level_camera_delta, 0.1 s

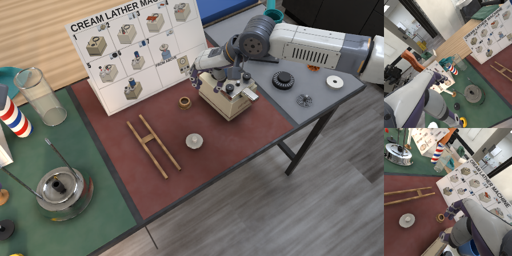R 43 624 541, 0 100 0, -92 0 38, 37, tips 15 21 124, 24 72 125, 7 73 125, -10 40 66, -22 39 59. L -310 385 202, 0 100 0, 54 0 -84, 96, tips 15 12 123, 21 -106 124, 4 -106 125, -13 -107 122, -28 -104 102. Camera 794, 0 84 54, 100 0 0

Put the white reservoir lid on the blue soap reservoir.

R487518468500501500501t500499501i500500501m500500501r500500500l501500500 L500500500
